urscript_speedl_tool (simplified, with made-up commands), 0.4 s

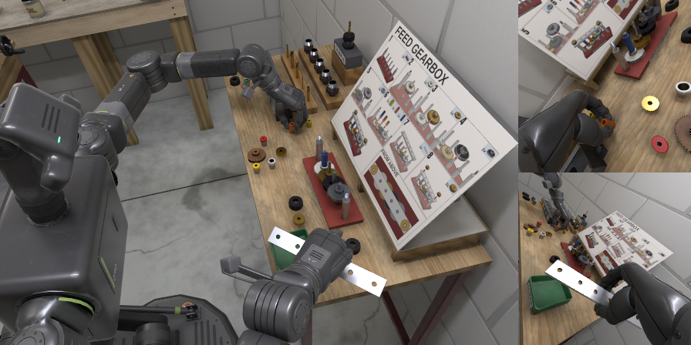R 54 644 353, 20 93 31, 51 -37 77, 26, tips 15 25 124, 24 66 126, 6 67 125, -10 43 56, -22 42 51. L 18 754 848, 0 100 0, -96 0 29, 7, tips 16 -35 124, 24 -57 125, 7 -58 126, -10 -40 59, -21 -40 53. Base. Camera 782, -8 74 66, 99 10 0

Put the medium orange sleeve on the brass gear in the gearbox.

right: speedl(in_tool([0.000, 0.000, 0.000, 0.00, 0.00, 0.00]), a=5)
right: rq_move(225)
right: set_thumb([0.000, 0.000, 0.000])
right: set_index([0.000, 0.000, 0.000])
right: set_middle([0.000, 0.000, 0.000])
right: set_ring([0.000, 0.000, 0.000])
right: set_little([0.000, 0.000, 0.000])
left: speedl(in_tool([-0.001, 0.000, -0.024, 0.00, 0.00, 0.00]), a=5)
left: rq_move(255)
left: set_thumb([0.000, 0.000, 0.000])
left: set_index([0.000, 0.000, 0.000])
left: set_middle([0.000, 0.000, 0.000])
left: set_ring([0.000, -0.002, -0.003])
left: set_little([-0.001, -0.001, -0.002])
set_base([0.000, 0.000, 0.000])
